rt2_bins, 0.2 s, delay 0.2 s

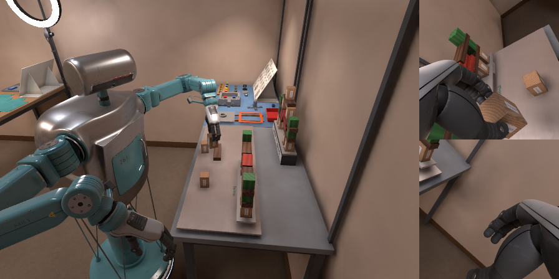R 454 -370 203, 1 0 -100, 98 21 1, 53, tips 15 13 124, 21 81 125, 4 81 125. L 438 228 192, 0 1 -100, -57 82 1, 35, tips 15 -23 124, 21 -72 125, 4 -73 125. Base. Camera 698 -674 729, -25 82 -51, 96 28 -3

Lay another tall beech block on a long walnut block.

0 128 128 128 128 128 128 115 128 128 128 128 128 128 128 128 128 151 105 137 129 129 163 201 128 128 128 128 128 128 128 128 128 128 128 128
